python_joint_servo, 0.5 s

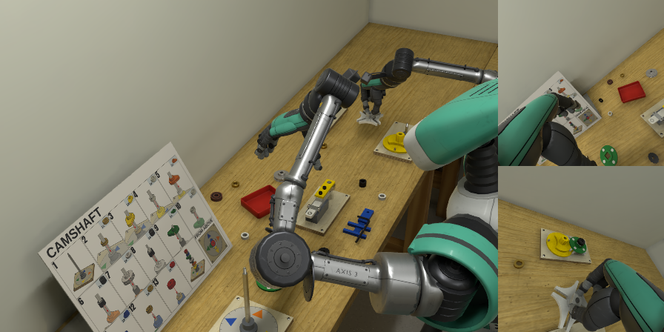R joints -6 93 29 108 67 -73 53, 531 -469 102, 0 1 -100, 86 -51 0, 6, tips 16 30 124, 16 57 126, 7 45 63, -10 42 56, -21 42 51. L joints 117 37 -54 112 78 -115 67, 460 97 302, 0 0 -100, -100 0 0, 96, tips 15 12 123, 21 -106 124, 4 -106 125, -13 -107 122, -28 -104 102. Torso joints 148. Base. Camera -103 1050 1059, 47 -67 -57, -83 -55 -4
right.servo_j([-0.105, 1.626, 0.508, 1.889, 1.162, -1.282, 0.932])
right.gripper.move(0.006)
right.move_thumb(0.016, 0.030, 0.124)
right.move_index(0.016, 0.057, 0.126)
right.move_middle(0.007, 0.045, 0.063)
right.move_ring(-0.010, 0.042, 0.056)
right.move_little(-0.021, 0.042, 0.051)
left.servo_j([2.040, 0.638, -0.950, 1.962, 1.364, -2.014, 1.171])
left.gripper.move(0.096)
left.move_thumb(0.015, 0.012, 0.123)
left.move_index(0.021, -0.106, 0.124)
left.move_middle(0.004, -0.106, 0.125)
left.move_ring(-0.013, -0.107, 0.122)
left.move_little(-0.028, -0.104, 0.102)
torso.move(0.148)
base.move(0.000, 0.000, 0.000)

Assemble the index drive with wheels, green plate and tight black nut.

right.servo_j([-0.089, 1.286, 0.673, 1.989, 0.908, -1.579, 0.889])
right.gripper.move(0.000)
right.move_thumb(0.018, 0.051, 0.117)
right.move_index(0.019, 0.037, 0.117)
right.move_middle(0.007, 0.045, 0.062)
right.move_ring(-0.010, 0.041, 0.057)
left.servo_j([2.031, 0.641, -0.955, 1.967, 1.360, -2.009, 1.172])
torso.move(0.150)
